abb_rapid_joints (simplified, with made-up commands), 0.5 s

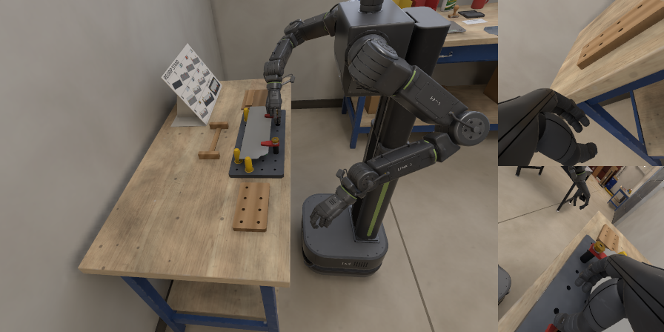R joints 61 49 -89 124 74 -48 -18, 344 -55 937, 0 0 -100, 0 100 0, 44, tips 21 11 104, 20 67 105, 5 68 105, -9 34 56, -18 33 50. L joints -61 8 31 130 14 -31 23, 192 423 848, 15 9 -99, -85 -50 -17, 22, tips 13 -22 104, 20 -57 105, 5 -57 105, -8 -34 55, -18 -33 50. Torso joints 809. Base. Camera 278 945 1593, 16 -72 -68, -99 -12 -11
T_ROB_R: MoveAbsJ [61.2,49.5,-89.4,124.1,73.5,-47.6,-18.4], v10, fine, tool0;
T_ROB_R: g_MoveTo 43.8;
T_ROB_R: Set_thumb [21.5,11.1,104.3];
T_ROB_R: Set_index [20.0,67.4,105.4];
T_ROB_R: Set_middle [5.4,67.7,105.4];
T_ROB_R: Set_ring [-8.7,34.1,55.6];
T_ROB_R: Set_little [-18.1,33.1,50.0];
T_ROB_L: MoveAbsJ [-60.6,8.1,31.0,129.5,13.9,-31.2,23.3], v10, fine, tool0;
T_ROB_L: g_MoveTo 22.0;
T_ROB_L: Set_thumb [12.7,-22.2,104.5];
T_ROB_L: Set_index [19.5,-56.6,105.3];
T_ROB_L: Set_middle [5.3,-57.0,105.4];
T_ROB_L: Set_ring [-8.5,-34.1,55.3];
T_ROB_L: Set_little [-18.1,-33.0,49.9];
Set_torso [808.6];
Set_base [0.0,0.0,0.0];

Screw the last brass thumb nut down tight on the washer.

T_ROB_R: MoveAbsJ [60.9,55.9,-88.6,124.3,79.4,-46.5,-27.0], v80, fine, tool0;
T_ROB_R: g_MoveTo 43.4;
T_ROB_R: Set_thumb [9.0,10.8,104.1];
T_ROB_R: Set_index [20.0,67.0,105.4];
T_ROB_R: Set_middle [4.9,68.0,105.3];
T_ROB_R: Set_ring [-8.7,34.0,55.1];
T_ROB_R: Set_little [-17.9,33.2,50.0];
T_ROB_L: MoveAbsJ [-60.7,8.1,31.0,129.6,14.0,-31.1,23.3], v10, fine, tool0;
T_ROB_L: g_MoveTo 21.7;
T_ROB_L: Set_thumb [13.0,-22.5,104.6];
T_ROB_L: Set_index [19.5,-56.0,105.1];
T_ROB_L: Set_middle [5.3,-57.1,105.7];
T_ROB_L: Set_ring [-8.5,-34.1,55.5];
T_ROB_L: Set_little [-17.6,-33.0,49.3];
Set_base [0.2,0.1,0.0];
